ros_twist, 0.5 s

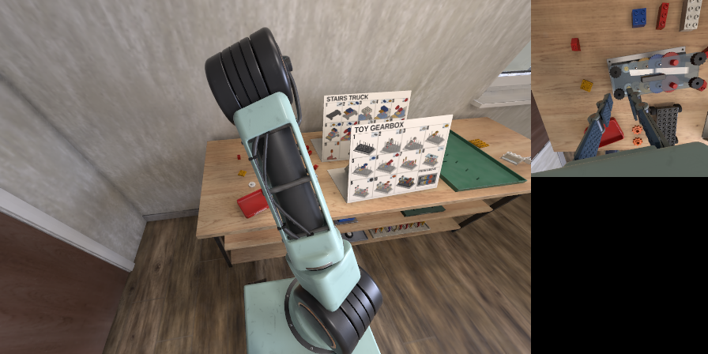R 572 51 114, 1 0 -100, 23 -97 0, 34. Base. Head -8 48. Camera -2 124 604, 66 -9 -74, -14 -99 0

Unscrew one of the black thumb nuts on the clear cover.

twist: {linear: {x: 0.002, y: 0.000, z: -0.025}, angular: {x: 0.00, y: 0.00, z: 0.00}}
gripper: {position: 0.034}
cmd_vel: {linear: {x: 0.000, y: 0.000}, angular: {z: 0.000}}
head: {pan: 0.00, tilt: 0.00}
